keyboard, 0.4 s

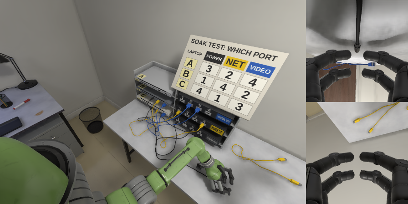R 588 437 165, 53 79 31, -50 0 87, 8, tips 18 -12 131, 18 12 131, -18 12 130, -18 -13 131. L 348 709 203, 62 63 -47, 60 0 80, 19, tips 18 17 131, 18 -17 130, -18 -18 130, -18 17 131. Base. Head 25 41. Camera 1537, 0 66 75, 100 0 0

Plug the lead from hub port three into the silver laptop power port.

L> d2 f14 s3
